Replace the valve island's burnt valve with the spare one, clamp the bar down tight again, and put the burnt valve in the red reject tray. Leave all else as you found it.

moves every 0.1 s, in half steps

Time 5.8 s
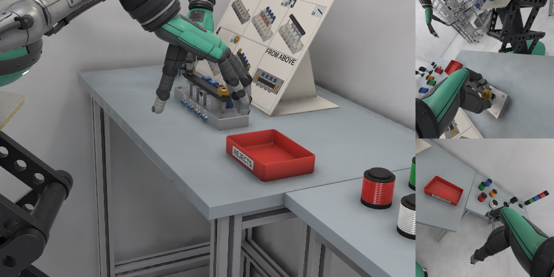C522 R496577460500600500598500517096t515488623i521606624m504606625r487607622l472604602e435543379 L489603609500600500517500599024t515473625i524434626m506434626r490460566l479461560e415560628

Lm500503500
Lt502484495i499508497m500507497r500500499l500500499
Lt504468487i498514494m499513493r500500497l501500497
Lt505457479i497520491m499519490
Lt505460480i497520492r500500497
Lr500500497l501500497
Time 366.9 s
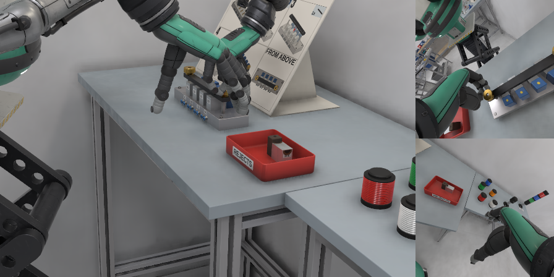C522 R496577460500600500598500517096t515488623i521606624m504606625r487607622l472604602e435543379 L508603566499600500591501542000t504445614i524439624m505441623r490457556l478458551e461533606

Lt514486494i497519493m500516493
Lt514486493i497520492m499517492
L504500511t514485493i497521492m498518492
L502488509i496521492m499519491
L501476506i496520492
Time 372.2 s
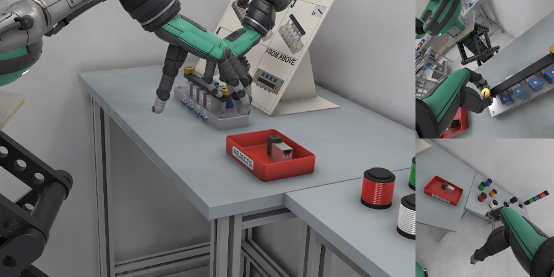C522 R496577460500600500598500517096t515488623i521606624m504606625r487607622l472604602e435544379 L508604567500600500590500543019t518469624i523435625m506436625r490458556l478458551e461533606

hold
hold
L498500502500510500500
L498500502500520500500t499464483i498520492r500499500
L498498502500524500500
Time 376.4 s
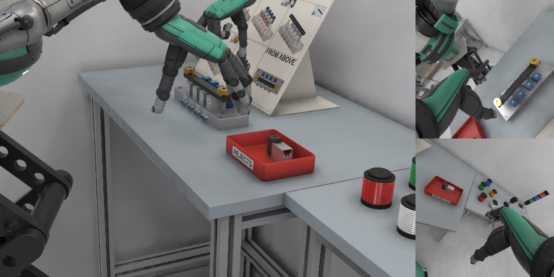C522 R496577460500600500598500517096t515488623i521606624m504606625r487607622l472604602e435544379 L506582569500600500599500516080t514500624i524405625m506405625r490459564l479461559e459524607

L486450528500476500500r500500502
L480450533500476502500
L480454533500478502500r500501501e466486525
L489470522500486500500
hold
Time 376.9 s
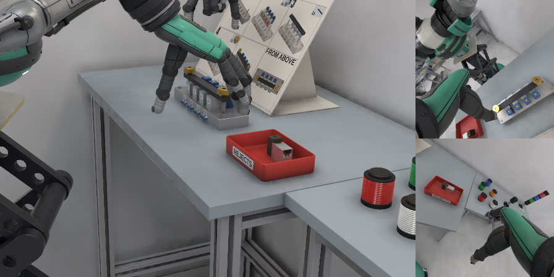C522 R496577460500600500598500517096t515488623i521606624m504606625r487607622l472604602e435544379 L502571577500600500594500534083t515502624i524404625m506404625r490460566l479461559e451522613

hold
hold
hold
hold
hold
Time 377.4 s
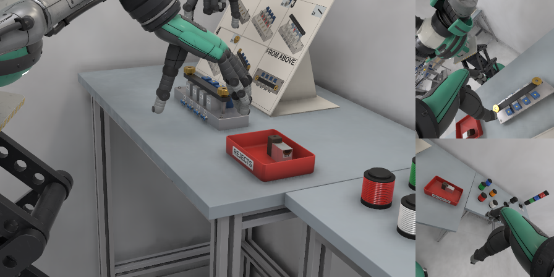C522 R496577460500600500598500517096t515488623i521606624m504606625r487607622l472604602e435544379 L502570577500600500594500534083t515502624i524404625m506404625r490460566l479461559e451522613

hold
hold
hold
hold
hold
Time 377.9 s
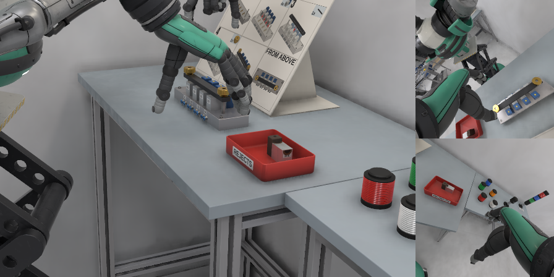C522 R496577460500600500598500517096t515488623i521606624m504606625r487607622l472604602e435544379 L502570577500600500594500534083t515502624i524404625m506404625r490460566l479461559e451522613

done
